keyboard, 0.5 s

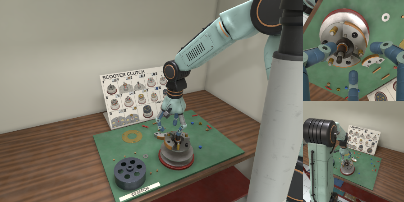R 90 483 660, -1 100 0, -60 0 80, 60, tips 0 -38 146, 33 19 146, -33 19 146. Base. Camera 654, 1 48 88, 100 -1 0

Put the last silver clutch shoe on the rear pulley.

> a18 f11 w97 e33 z5
